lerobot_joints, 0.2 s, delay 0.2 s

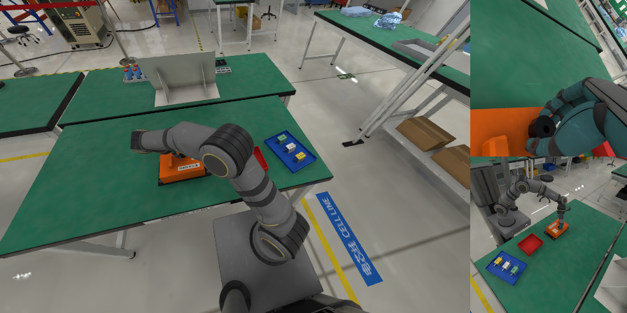R joints -36 35 14 84 -47 74 115, 462 265 75, 0 0 -100, 67 -75 0, 25, tips 13 20 105, 18 58 105, 3 58 105. Torso joints 461. Base. Head -14 54. Camera 10 142 623, 57 -14 -81, -24 -97 0
{"j1.pos": -35.9, "j2.pos": 34.8, "j3.pos": 13.9, "j4.pos": 84.0, "j5.pos": -47.1, "j6.pos": 73.7, "j7.pos": 114.6, "grip.pos": 31, "thumb_x.pos": 13.0, "thumb_y.pos": 20.1, "thumb_z.pos": 104.8, "index_x.pos": 17.7, "index_y.pos": 57.6, "index_z.pos": 105.1, "middle_x.pos": 2.7, "middle_y.pos": 58.2, "middle_z.pos": 105.2, "t1.pos": 460.6, "forward.pos": 0.0, "left.pos": 0.0, "turn_left.pos": 0.0, "pan.pos": -14.1, "tilt.pos": 54.4}

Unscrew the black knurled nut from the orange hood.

{"j1.pos": -20.1, "j2.pos": 18.1, "j3.pos": 20.6, "j4.pos": 109.4, "j5.pos": -52.1, "j6.pos": 29.6, "j7.pos": 69.3, "grip.pos": 11, "thumb_x.pos": 15.1, "thumb_y.pos": 47.8, "thumb_z.pos": 94.6, "index_x.pos": 16.8, "index_y.pos": 40.2, "index_z.pos": 99.1, "middle_x.pos": 4.0, "middle_y.pos": 47.1, "middle_z.pos": 101.1, "t1.pos": 460.6, "forward.pos": 0.1, "left.pos": 0.2, "turn_left.pos": 0.0, "pan.pos": -14.0, "tilt.pos": 54.3}
